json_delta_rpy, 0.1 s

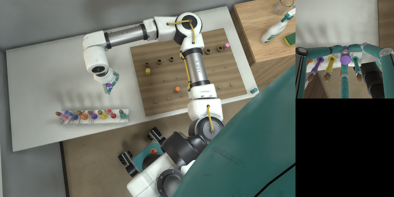R 465 -57 203, 0 0 -100, -92 -40 0, 14, tips 0 -11 198, 11 7 199, -14 8 199. Base. Camera 91 1 1212, 20 -16 -97, -62 -79 0

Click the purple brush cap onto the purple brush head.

{"arm": {"position": {"x": 2.4, "y": 22.5, "z": 3.5}, "grip": 0.00, "thumb": {"thumb_x": -1.0, "thumb_y": -1.5, "thumb_z": 1.3}, "middle": {"middle_x": 1.1, "middle_y": 0.9, "middle_z": 0.7}}}
